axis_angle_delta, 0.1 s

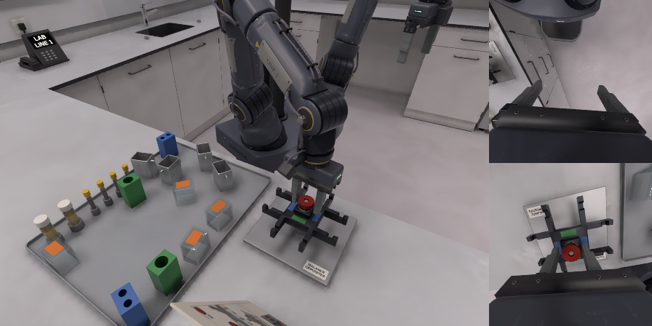R 428 -324 1007, 0 0 -100, -98 -22 0, 45. L 356 125 1226, 0 0 -100, 0 100 0, 110. Base. Camera 706 -691 1471, -64 46 -62, 60 80 -2

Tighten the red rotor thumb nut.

right position: 0.0 0.0 0.0; rotation: 0.33 0.90 0.30 0.3; gripper: 4.0
left position: 0.0 0.0 0.0; rotation: -0.31 -0.95 0.02 0.1
base: 0.0 0.0 0.0
